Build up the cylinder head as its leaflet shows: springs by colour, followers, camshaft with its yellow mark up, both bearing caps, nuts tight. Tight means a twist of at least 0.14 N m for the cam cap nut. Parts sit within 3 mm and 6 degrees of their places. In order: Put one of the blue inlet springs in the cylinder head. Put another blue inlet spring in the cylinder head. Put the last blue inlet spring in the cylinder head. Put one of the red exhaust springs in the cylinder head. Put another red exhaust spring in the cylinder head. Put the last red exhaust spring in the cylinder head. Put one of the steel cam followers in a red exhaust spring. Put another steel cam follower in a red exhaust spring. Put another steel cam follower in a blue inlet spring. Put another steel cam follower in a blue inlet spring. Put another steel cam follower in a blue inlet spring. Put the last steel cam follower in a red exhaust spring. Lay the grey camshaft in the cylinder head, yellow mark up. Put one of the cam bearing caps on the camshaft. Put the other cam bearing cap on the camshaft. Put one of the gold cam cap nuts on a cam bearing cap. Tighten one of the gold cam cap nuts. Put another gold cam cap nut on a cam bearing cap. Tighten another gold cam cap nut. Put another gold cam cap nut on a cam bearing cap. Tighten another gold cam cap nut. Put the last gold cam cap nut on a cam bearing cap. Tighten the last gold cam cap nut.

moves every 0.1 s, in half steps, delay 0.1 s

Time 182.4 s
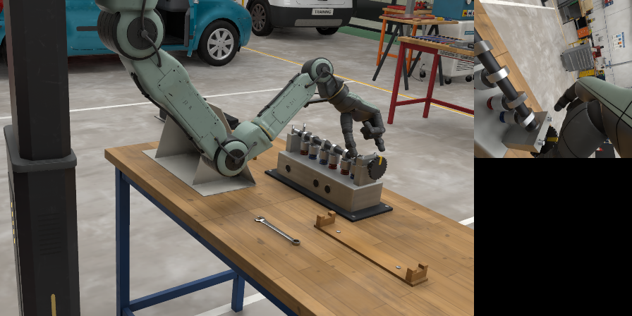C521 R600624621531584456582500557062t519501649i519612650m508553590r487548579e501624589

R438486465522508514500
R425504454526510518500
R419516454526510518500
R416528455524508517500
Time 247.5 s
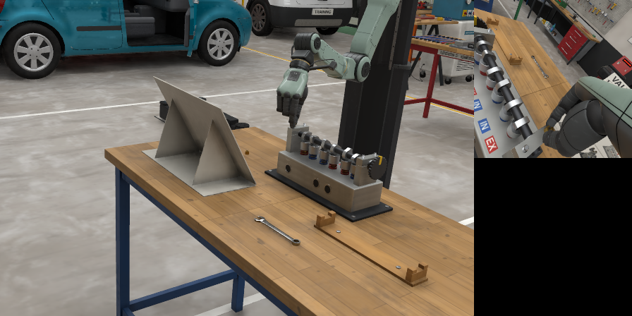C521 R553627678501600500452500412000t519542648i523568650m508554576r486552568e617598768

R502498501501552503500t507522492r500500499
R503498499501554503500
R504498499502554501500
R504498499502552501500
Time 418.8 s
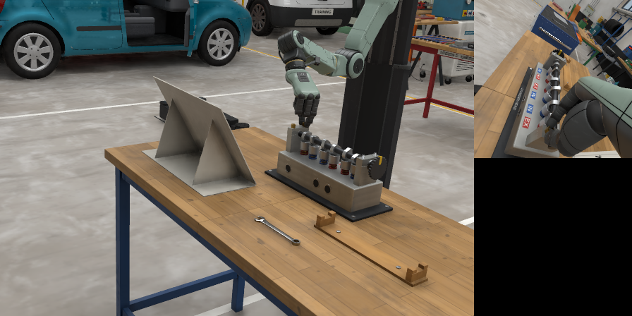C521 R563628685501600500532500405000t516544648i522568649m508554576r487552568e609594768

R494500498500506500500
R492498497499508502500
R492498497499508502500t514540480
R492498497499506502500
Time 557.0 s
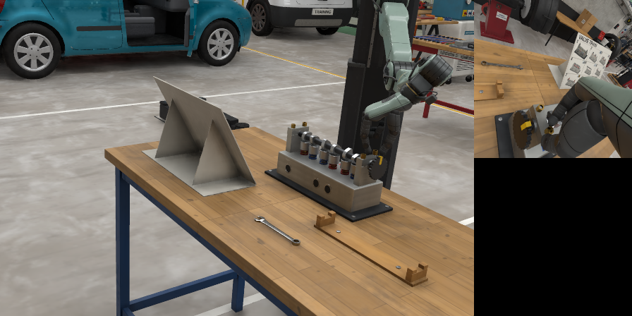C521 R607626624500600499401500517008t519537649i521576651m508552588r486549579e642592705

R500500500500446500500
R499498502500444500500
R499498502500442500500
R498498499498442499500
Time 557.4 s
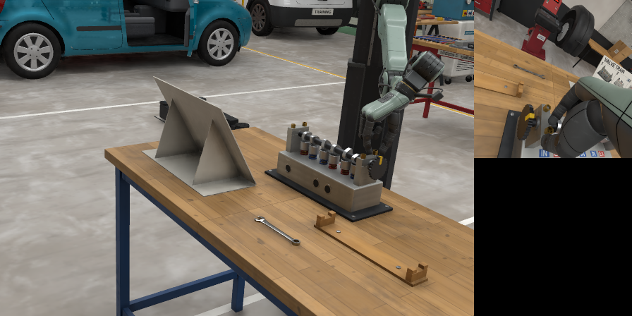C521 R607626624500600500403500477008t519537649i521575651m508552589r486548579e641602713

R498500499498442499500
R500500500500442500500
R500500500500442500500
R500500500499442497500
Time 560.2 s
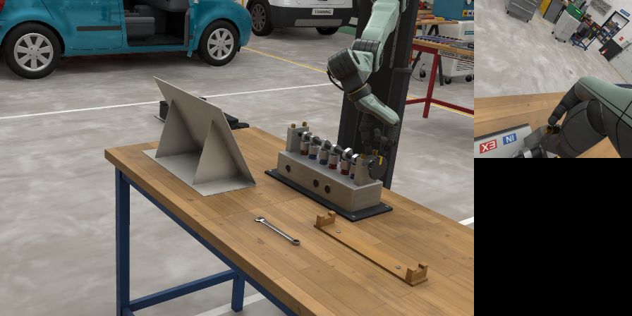C521 R607627622500600500598500480008t519537649i521575651m508552589r486548580e609575703

R497502501t500503500i500495500
Rt500505500i500493500
R497500501i501493499
Rt500504500i501493499
Rt500503499
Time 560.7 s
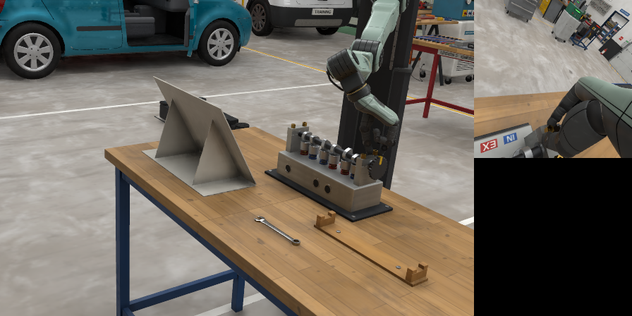C521 R607627623500600500598500480001t519541649i521570651m508552589r486548580e609575703

Rt501511496i502486495m500500498r500501498
Rt502519493i504479491m500500496r500500496
Rt502522492i504476490
Rm500500496r500500497
Rm500500496r500500497
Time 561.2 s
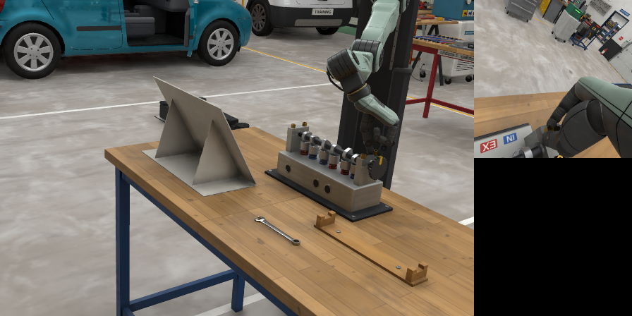C521 R607627623500600501598500480000t519542648i522568650m508552585r486548576e609575703

R498498499500510500500m500500496r500500497
R498498499500520500500m500500496r500501497
R498498499500530500500m500500496r500501497
R498498499500540500500
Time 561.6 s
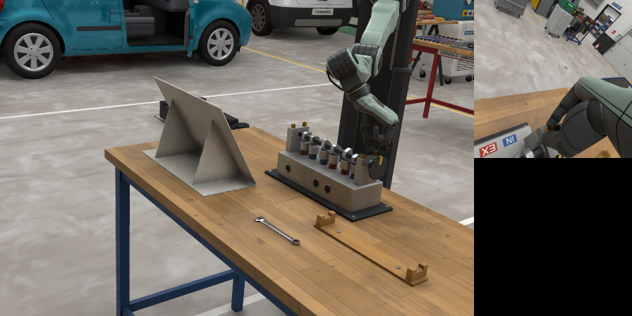C521 R607627623500600501595500470000t519542648i522568650m508552580r486549572e610579705

R498498499500548500500t503521493m500501497r500501497
R498498499499554502500
R500498500499554502500
R500498500500554500500t503522492i504478491m500501499r500502498
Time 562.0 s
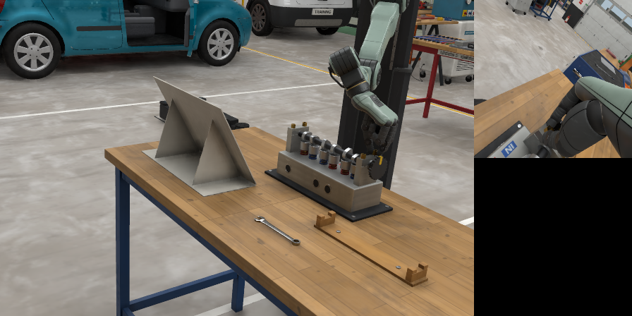C521 R607627622500600501577501437000t519542648i522568650m508553577r486550569e612592712

R498498499500554500500
R498498499500554500500
R498498499499554502500
R500498500499554502500
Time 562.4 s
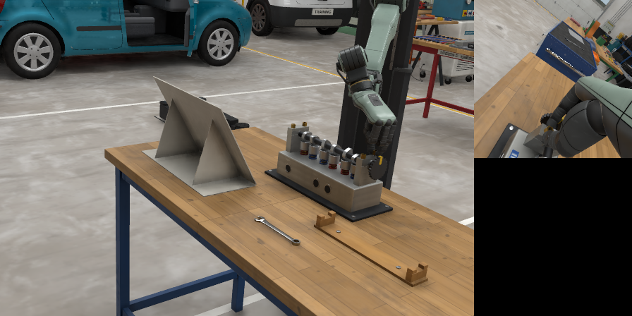C521 R606627623501600501545501411000t519542648i522568650m508554576r486552567e617603720

R500498500500554500500
R498498499500554500500
R498498499499552502500
R500498500499554502500
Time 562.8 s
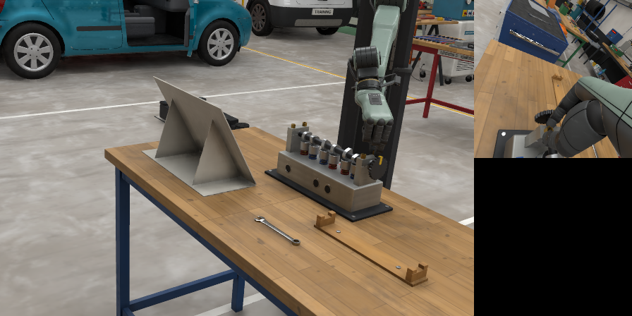C521 R606627623501600500505500400000t519542648i522567650m508554576r486552567e623609724

R500498500500554500500
R500498500502554501500
R500498500501554503500t505522492
R500498500501554503500
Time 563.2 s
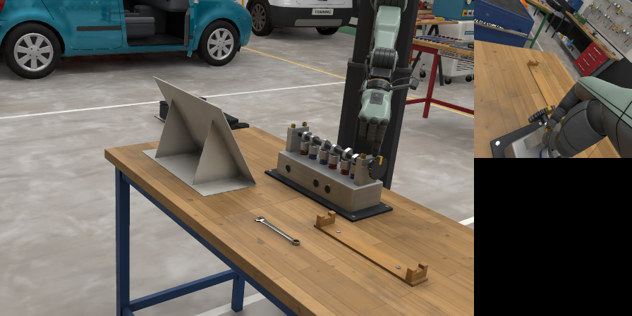C521 R606627623501600500464500407000t519542648i522567650m508554576r486552567e629612726

R500498500500554500500
R501498498500554500500
R501498498502554501500
R501498498502554501500
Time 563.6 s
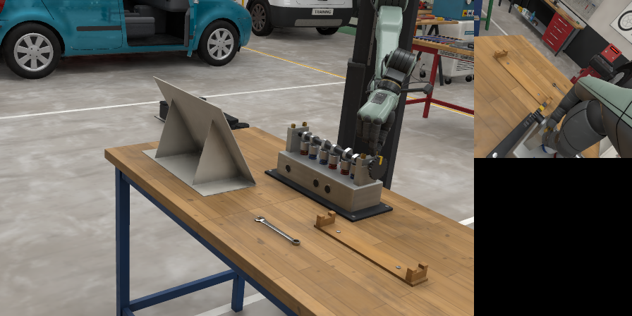C521 R606627624501600499429500429000t519541648i522567650m508554576r486552567e635611724

R503498499502554501500
R503498499502554501500
R501498498502554501500
R501498498502554501500
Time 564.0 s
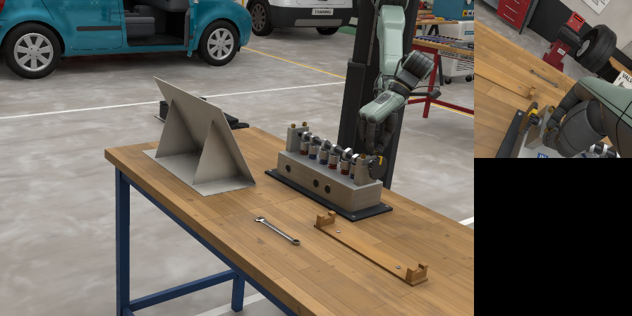C521 R606627624501600499407500464000t519541648i522567650m508554576r486552567e639607718

R503498499502554501500
R503498499502554501500
R503498499503550499500t506523492i503480492
R503498499503544499500
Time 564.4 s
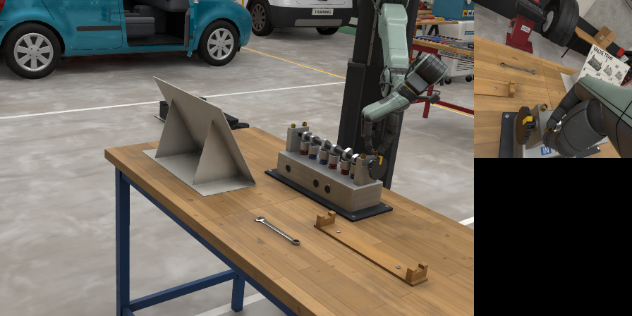C521 R606627624500600498400500504000t518541648i522567650m508554576r486552567e641598710

R503496499503534499500
R503496499503524499500
R501498498502512501500
hold
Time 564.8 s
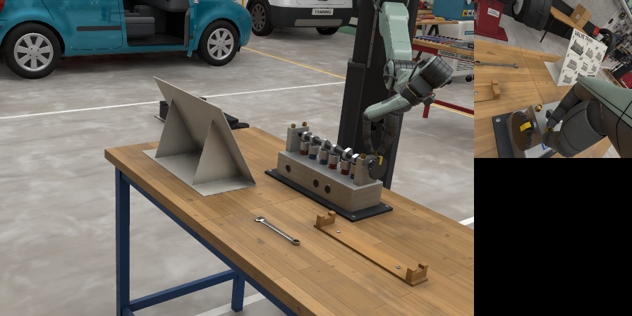C521 R607627624500600499404500527000t518542648i522568650m508554576r486552567e641590704

R501496498501500498500
hold
Rt505517494i503484494
Rt502506498i501495498
Rt500499500i500501500
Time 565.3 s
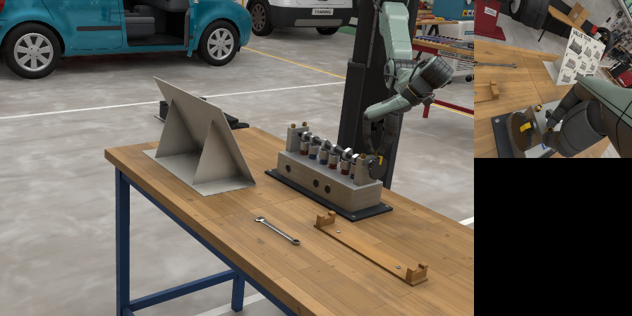C521 R607627624500600499404500528000t518542648i522568650m508554576r486552567e642589703

hold
hold
Rt501500500i500501500
Rt501497500i500503500
Rt501494500i499507499m500499503r500498504
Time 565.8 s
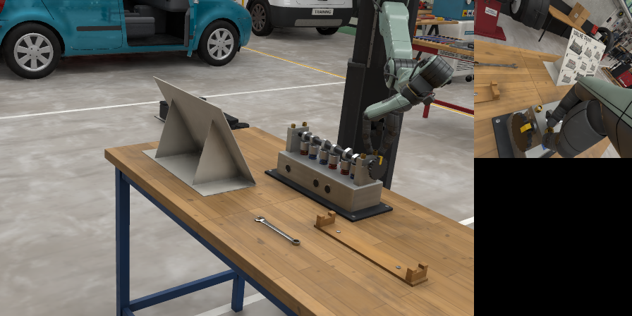C521 R606626624500600499404500528003t518540648i522570651m508554576r486552567e641589703

Rm500499504r500498506
Rt500499500i499503500m500499509r500499506
R500500500500498500500m500499505r500499507
R500500500500490500500t501502500r500499506
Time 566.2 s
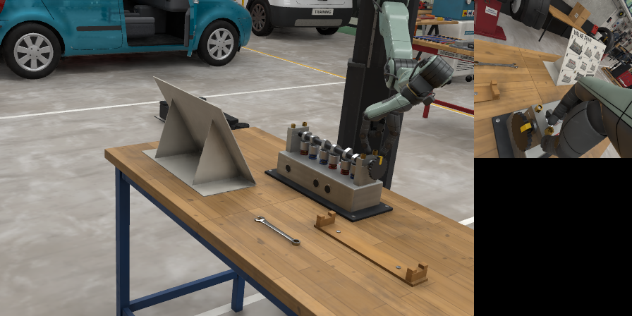C521 R607627624500600499404500528011t519535648i521577650m508553581r486550572e641588703

R502500501500480500500m500500503r500498505
R502500501500468500500
R500498500500458500500
R497498501500450500500m500500503
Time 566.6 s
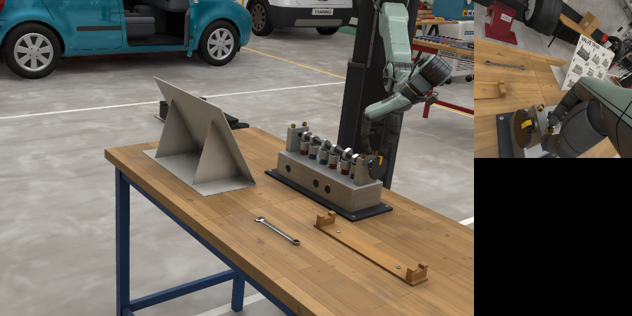C521 R607627624500600499401500513009t520536648i521576650m508552586r486548579e642593706

R497498501500444500500
R498498499500442500500m500500502
R500498500498442499500
R500498500498442499500
